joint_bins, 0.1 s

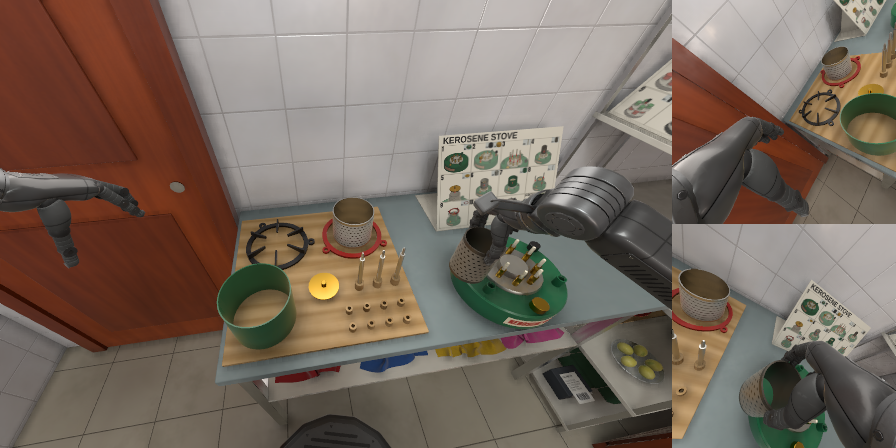R joints 54 60 -46 122 51 -86 52, 450 -266 224, 0 0 -100, 100 -3 0, 74, tips 15 3 125, 24 91 125, 6 92 125, -10 42 56, -22 42 51. L joints -1 67 39 123 83 -96 7, 332 416 313, 1 0 -100, -97 26 -1, 96, tips 15 12 123, 21 -106 124, 4 -106 125, -13 -107 122, -28 -104 102. Torso joints 387. Base. Head 5 45. Camera 71 8 631, 70 6 -71, 9 -100 0

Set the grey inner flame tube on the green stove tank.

132 133 129 118 131 129 127 157 128 128 128 128 128 128 128 128 128 128 128 128 128 128 128 128 128 128 128 128 128 128 255 128 128 128 128 128 128 128 128 128 128 128 128 128 128 128 128 128 128 128 128 128
